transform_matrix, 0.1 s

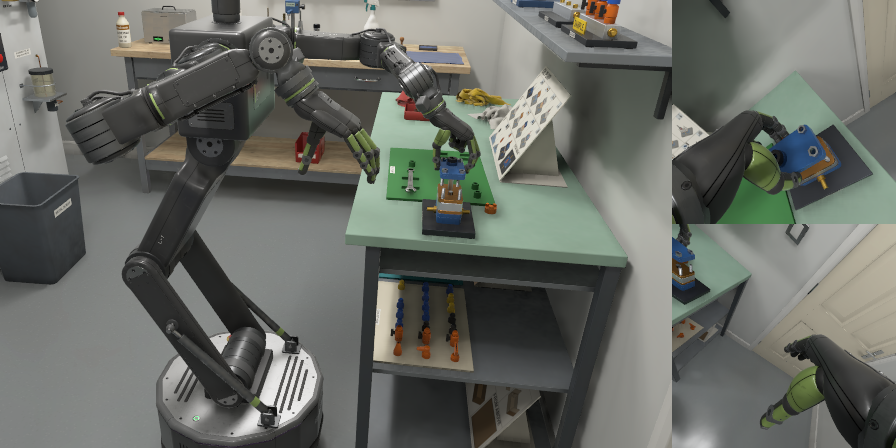R 342 -451 1137, 1 -1 -100, 100 0 1, 96, tips 15 -12 123, 21 106 124, 4 106 125, -13 107 122, -28 104 102. L 572 -34 1007, 1 0 -100, -100 1 -1, 52, tips 16 -11 124, 24 -78 125, 7 -78 125, -10 -42 56, -22 -42 51. Base. Camera 450 -1364 1489, -11 89 -44, 99 13 2
right matrix: -0.001 1.000 0.008 0.342 1.000 0.001 -0.008 -0.451 -0.008 0.008 -1.000 1.137; gripper: 0.096; thumb: 0.015 -0.012 0.123; index: 0.021 0.106 0.124; middle: 0.004 0.106 0.125; ring: -0.013 0.107 0.122; little: -0.028 0.104 0.102
left matrix: -0.007 -1.000 0.007 0.572 -1.000 0.007 0.002 -0.034 -0.002 -0.007 -1.000 1.007; gripper: 0.052; thumb: 0.016 -0.011 0.124; index: 0.024 -0.078 0.125; middle: 0.007 -0.078 0.125; ring: -0.010 -0.042 0.056; little: -0.022 -0.042 0.051
base: 0.000 0.000 0.000

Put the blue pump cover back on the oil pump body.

right matrix: -0.001 1.000 0.008 0.342 1.000 0.002 -0.010 -0.451 -0.010 0.008 -1.000 1.137
left matrix: -0.017 -1.000 0.007 0.574 -1.000 0.017 -0.004 -0.035 0.004 -0.007 -1.000 1.001; gripper: 0.037; thumb: 0.018 -0.043 0.118; index: 0.023 -0.061 0.122; middle: 0.006 -0.061 0.121; ring: -0.011 -0.042 0.056; little: -0.021 -0.042 0.051
